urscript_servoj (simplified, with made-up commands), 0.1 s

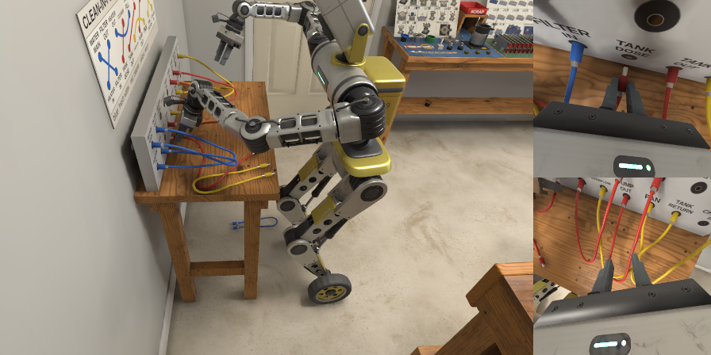R joints 71 98 -62 112 104 -67 -16, 407 -410 988, 45 26 -85, 50 -87 0, 31. L joints 72 -9 -76 56 42 -79 59, 577 -94 851, 46 -3 -89, -8 -100 -1, 16. Torso joints 355. Base. Camera 442 920 1590, -14 -71 -69, -99 15 4
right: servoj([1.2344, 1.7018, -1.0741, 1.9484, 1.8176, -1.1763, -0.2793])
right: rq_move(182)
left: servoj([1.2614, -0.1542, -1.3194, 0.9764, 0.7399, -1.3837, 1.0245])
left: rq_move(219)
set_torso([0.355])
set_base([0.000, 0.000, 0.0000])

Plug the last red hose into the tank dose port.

left: servoj([1.2637, -0.1616, -1.3148, 0.9569, 0.7449, -1.3763, 1.0155])
left: rq_move(255)
set_base([0.000, 0.000, 0.0002])
